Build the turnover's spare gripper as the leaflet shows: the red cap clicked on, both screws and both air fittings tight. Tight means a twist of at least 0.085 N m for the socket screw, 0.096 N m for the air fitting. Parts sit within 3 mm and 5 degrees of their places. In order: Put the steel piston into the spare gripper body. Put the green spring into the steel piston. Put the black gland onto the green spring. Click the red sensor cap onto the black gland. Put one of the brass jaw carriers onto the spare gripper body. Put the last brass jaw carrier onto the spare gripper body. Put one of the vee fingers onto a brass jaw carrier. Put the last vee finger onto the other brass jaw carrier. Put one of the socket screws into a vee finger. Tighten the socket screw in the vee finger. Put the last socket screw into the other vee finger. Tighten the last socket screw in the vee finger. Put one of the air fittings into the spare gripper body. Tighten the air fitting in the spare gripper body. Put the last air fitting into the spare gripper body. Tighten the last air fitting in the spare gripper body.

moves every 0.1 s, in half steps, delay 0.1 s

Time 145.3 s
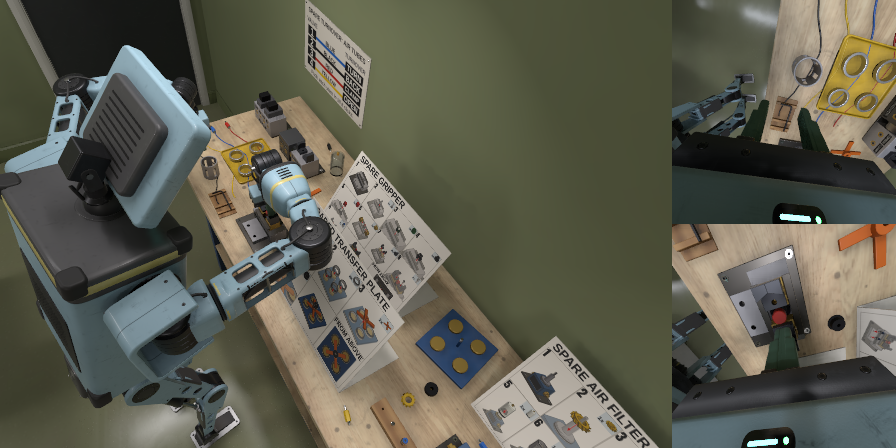C552 R465769467500600500597500524000e497706398 L401753516500600500586500551041e324706520

R500506503502620501500
R500506503500620500500
R500506503500620500500e497494500
R502506501500620500500
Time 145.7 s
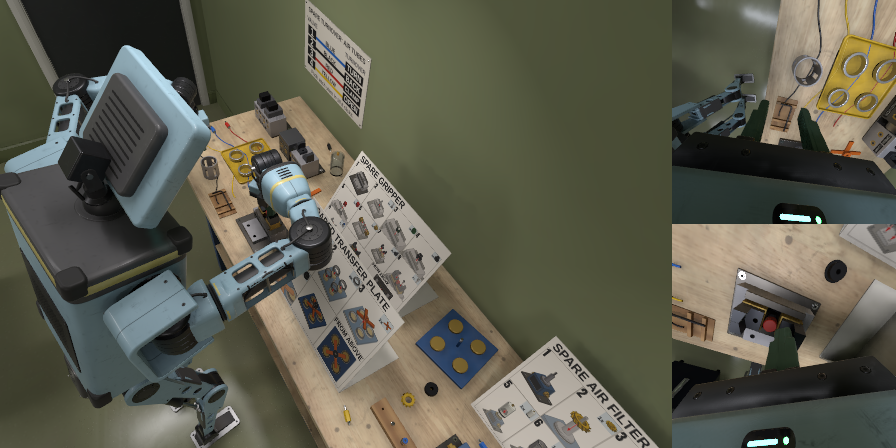C552 R465769467500600500586500449000e497706398 L401753516500600500586500551041e324706520

R502506501500620500500
R500506500500620500500
R500506500500620500500
R500506500502620501500
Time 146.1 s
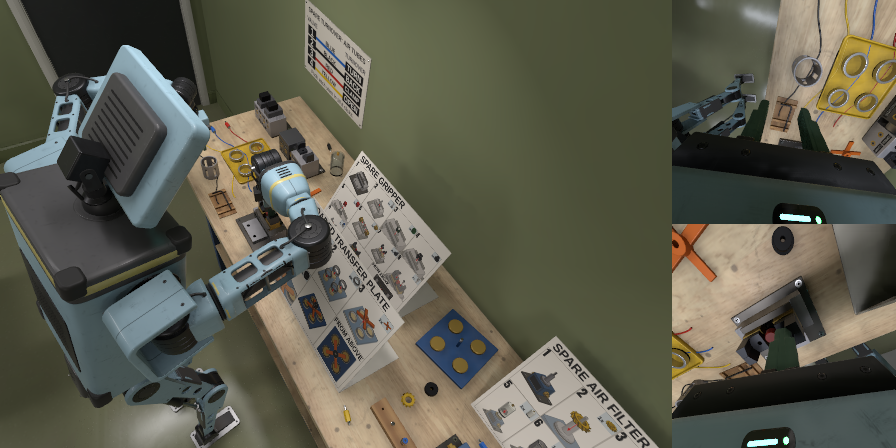C552 R465769467500600500503500400000e496705398 L401753516500600500586500551041e324706520

R500506500500620503500e500494500
R500506500499610502500
R500506500500570500500
R500506500500528500500
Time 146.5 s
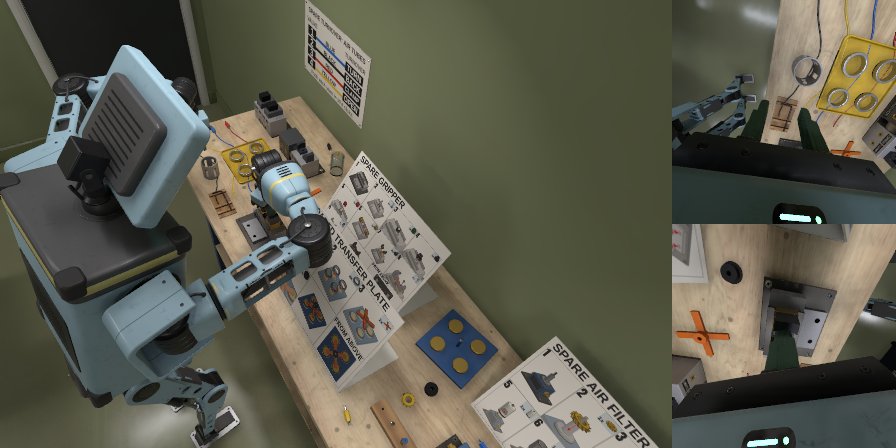C552 R465769467500600500429500430000e496703397 L401753516500600500586500551041e324705520

hold
hold
R500500500
R500496500500492500500
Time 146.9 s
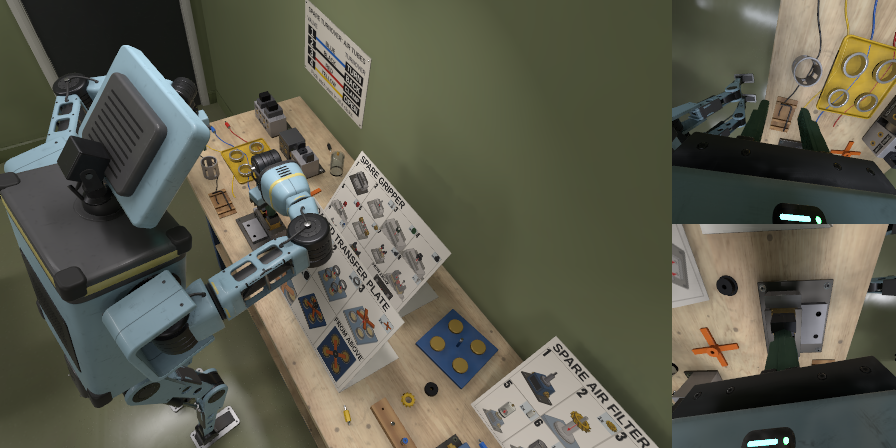C552 R465769467500600500425500434000e496703398 L401753516500600500586500551041e324706520

R500496500500450500500
R500496500500406500500
R500498500500388500500
R500500500501382498500
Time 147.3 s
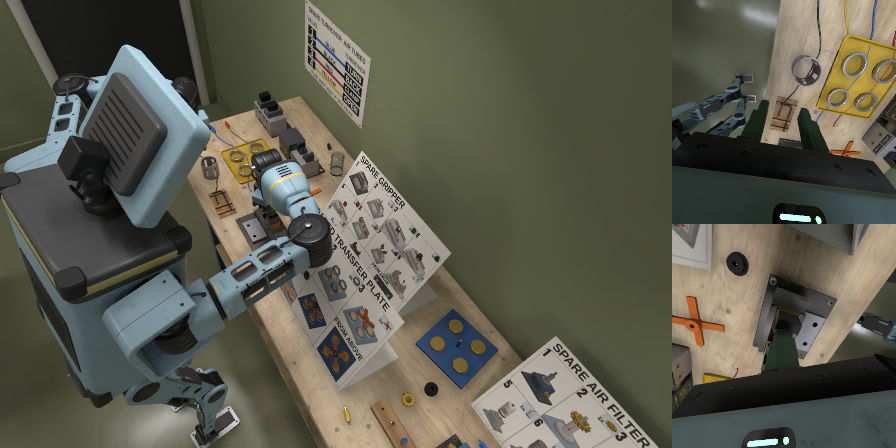C552 R465768467499600500474500403000e497704397 L401752516500600500586500551041e324705520

R500500500501382498500
R500500500498382499500
R500502500498382499500
R500502500500382500500
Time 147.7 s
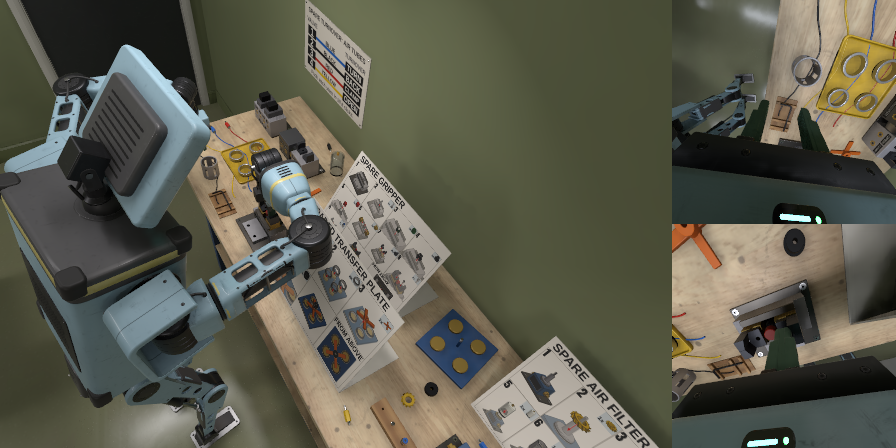C552 R465769467500600499559500419000e496705398 L401753516500600500586500551041e324705520

R500500500503382500500
R500500500501382498500
R500500500500382500500
R500500500500382500500e499496502
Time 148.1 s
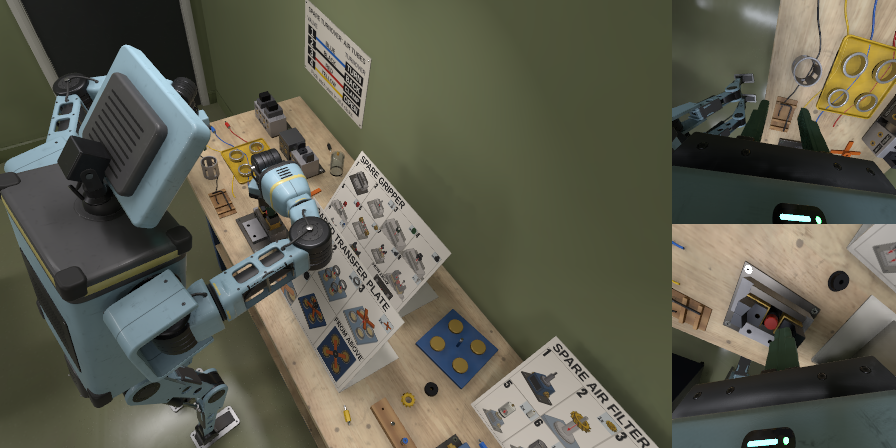C552 R465769467500600500599500484000e497706397 L401753516500600500586500551041e324705520

R500500500500382500500
R500500500501382498500
R500502500501382498500
R500500500500382500500
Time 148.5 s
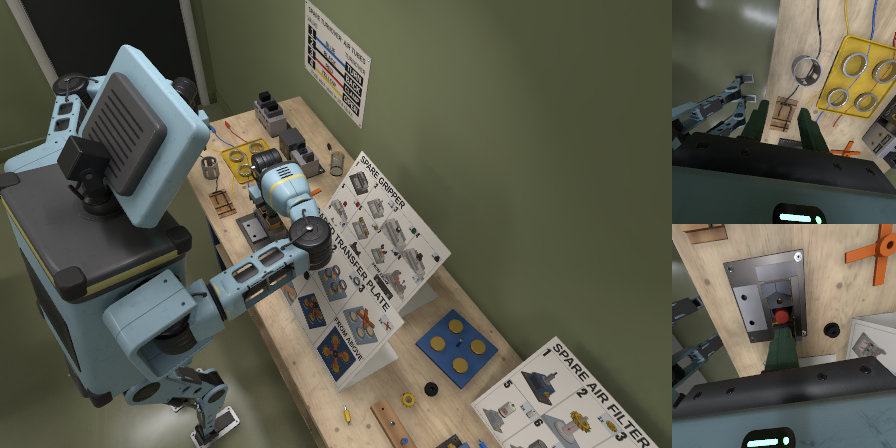C552 R465769467500600500574500567000e497706397 L401753516500600500586500551041e324705520

R500500500498382499500
R500502500498384499500
R500502500500384500500
R500500500500382500500
